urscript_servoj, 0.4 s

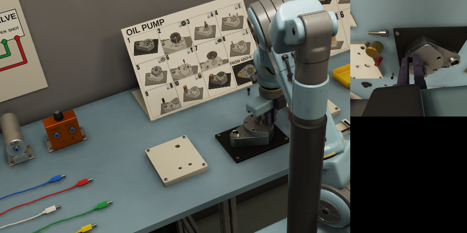R joints -26 21 -43 129 12 44 124, 420 -61 71, 0 0 -100, -18 98 0, 8. Torso joints 437. Camera -518 540 972, 75 -25 -61, -40 -91 -12
servoj([-0.4603, 0.3679, -0.7568, 2.2521, 0.2142, 0.7715, 2.1596])
rq_move(225)
set_torso([0.437])

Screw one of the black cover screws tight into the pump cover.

servoj([-0.4587, 0.3716, -0.7564, 2.2504, 0.2206, 0.7694, 2.1661])
rq_move(189)
